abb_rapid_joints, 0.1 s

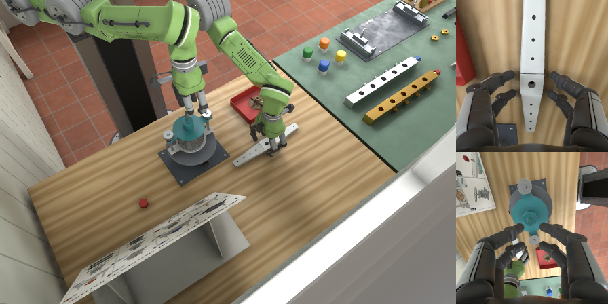R joints -26 3 85 19 128 137 -17, 513 16 238, 0 0 -100, -99 14 0, 24, tips 18 -20 147, 18 20 147, -18 20 146, -18 -20 147. L joints 2 34 14 34 150 99 -32, 625 214 18, 0 0 -100, 100 0 0, 56, tips 18 36 147, 18 -36 147, -18 -36 147, -18 36 147. Torso joints 847. Base. Camera 1019 -218 901, -43 30 -85, 58 82 0
T_ROB_R: MoveAbsJ [-26.4,3.1,85.0,19.2,128.1,137.0,-17.4], vmax, fine, tool0;
T_ROB_R: g_MoveTo 24.4;
T_ROB_R: Set_thumb [18.2,-20.1,146.6];
T_ROB_R: Set_index [18.4,20.3,146.6];
T_ROB_R: Set_middle [-18.4,19.6,146.3];
T_ROB_R: Set_ring [-18.4,-20.2,146.6];
T_ROB_L: MoveAbsJ [1.8,34.4,13.5,34.5,149.9,98.7,-31.7], vmax, fine, tool0;
T_ROB_L: g_MoveTo 55.9;
T_ROB_L: Set_thumb [18.2,36.2,147.0];
T_ROB_L: Set_index [18.4,-35.7,146.6];
T_ROB_L: Set_middle [-18.4,-35.6,146.6];
T_ROB_L: Set_ring [-18.4,35.5,146.7];
Set_torso [846.5];
Set_base [0.0,0.0,0.0];

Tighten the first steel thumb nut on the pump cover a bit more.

T_ROB_R: MoveAbsJ [-27.7,4.6,84.7,17.2,128.9,135.7,-42.6], vmax, fine, tool0;
T_ROB_R: g_MoveTo 24.5;
T_ROB_R: Set_thumb [19.0,-19.9,146.3];
T_ROB_R: Set_index [18.4,20.0,146.5];
T_ROB_R: Set_middle [-18.4,19.5,146.4];
T_ROB_R: Set_ring [-18.4,-20.1,146.7];
T_ROB_L: g_MoveTo 55.7;
T_ROB_L: Set_thumb [18.2,36.4,147.0];
T_ROB_L: Set_index [18.4,-35.4,146.5];
T_ROB_L: Set_middle [-18.4,-35.7,146.6];
T_ROB_L: Set_ring [-18.4,36.1,147.1];
